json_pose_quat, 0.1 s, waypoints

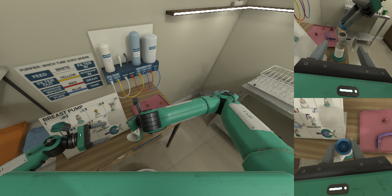R 422 80 1009, 48 43 -77, 66 -75 0, 43. L 359 220 999, 42 -88 -20, -90 -43 0, 80. Base. Camera 133 2 1496, 68 0 -73, 0 -100 0
{"right": {"position": [0.422, 0.080, 1.009], "rotation": [0.122, -0.880, -0.331, -0.319], "gripper": 0.043}, "left": {"position": [0.359, 0.220, 0.999], "rotation": [0.337, 0.656, -0.414, 0.533], "gripper": 0.080}, "base": [0.000, 0.000, 0.000]}

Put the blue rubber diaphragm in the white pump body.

{"right": {"position": [0.422, 0.079, 0.989], "gripper": 0.033}, "left": {"rotation": [0.336, 0.656, -0.414, 0.534]}}
